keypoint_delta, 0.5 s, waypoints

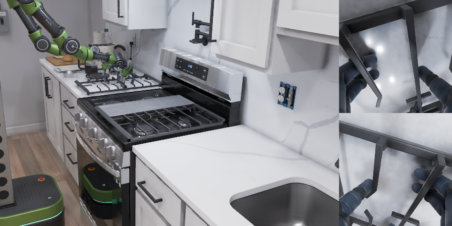R -261 698 2508, 3 95 30, -66 24 -71, 55, tips 0 -39 146, 12 34 146, -12 31 147. L -381 697 2603, 27 95 -14, 95 -25 17, 55, tips 0 40 146, 12 -34 147, -12 -31 147. Base. Camera 725, 1 34 94, 100 -3 0

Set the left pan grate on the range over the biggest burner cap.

R500499500485505485515495517t500530492i500482496m500482495 L500500500479504496521494503t500471492i500518495m500517495 B500500500
